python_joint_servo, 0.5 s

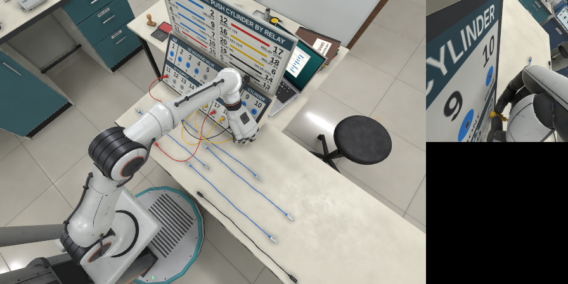R joints 2 43 71 -57 92 75, 702 -118 69, -10 14 -98, -11 -99 -13, 0, tips 23 53 155, 26 79 157, 10 64 89, -15 62 79, -31 59 72. Torso joints 474. Base. Camera 382 -278 892, 24 26 -93, 64 -76 -5
arm.servo_j([0.031, 0.751, 1.235, -0.999, 1.603, 1.302])
arm.gripper.move(0.000)
arm.move_thumb(0.023, 0.053, 0.155)
arm.move_index(0.026, 0.079, 0.157)
arm.move_middle(0.010, 0.064, 0.089)
arm.move_ring(-0.015, 0.062, 0.079)
arm.move_little(-0.031, 0.059, 0.072)
torso.move(0.474)
base.move(0.000, 0.000, 0.000)

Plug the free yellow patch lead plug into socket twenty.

arm.servo_j([0.031, 0.748, 1.240, -0.997, 1.598, 1.306])
arm.gripper.move(0.010)
arm.move_thumb(0.024, 0.043, 0.155)
arm.move_index(0.025, 0.089, 0.156)
arm.move_middle(0.009, 0.063, 0.097)
arm.move_ring(-0.015, 0.060, 0.083)
arm.move_little(-0.031, 0.057, 0.076)
